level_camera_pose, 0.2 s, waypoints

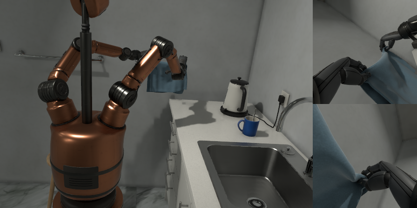R 207 390 1872, 24 33 91, 9 -95 31, 0, tips 16 36 103, 20 50 106, 4 43 106, -10 42 100. L 7 394 1860, 60 68 41, -57 73 -38, 0, tips 17 -43 101, 18 -56 105, 5 -45 105, -11 -46 102. Camera 1590, 3 35 93, 100 -7 0
R552597718524533591509405531000t500500500i500500500m500500500r500500500 L502599715560568541443573462000t500500500i500500500m500500500r500500500

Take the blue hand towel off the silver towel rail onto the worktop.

R561598716529534589511406533000t501531481i496477489m501488493 L511600712562568540443574464000t500476484i499517494m500511494r500499500
